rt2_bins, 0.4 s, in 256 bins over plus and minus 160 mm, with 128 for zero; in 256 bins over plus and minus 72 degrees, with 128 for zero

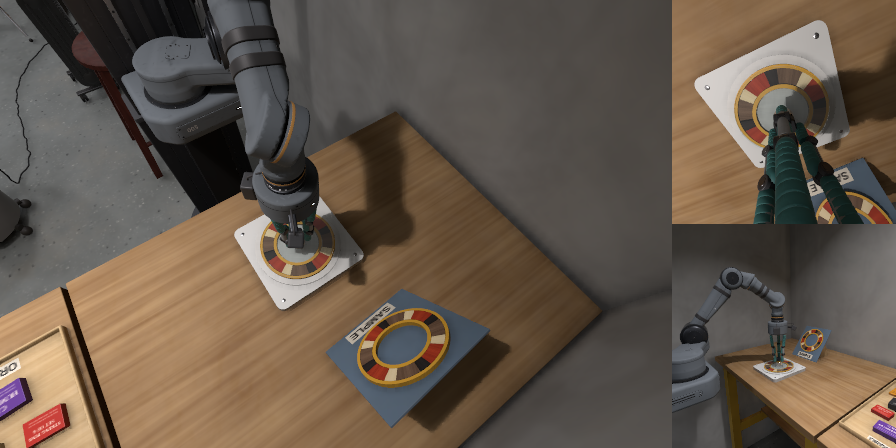R 505 34 66, 0 0 -100, -33 95 0, 29. Base. Camera 786 -79 681, -37 28 -89, 57 82 2

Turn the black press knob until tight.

0 128 128 128 128 128 127 167 128 128 128
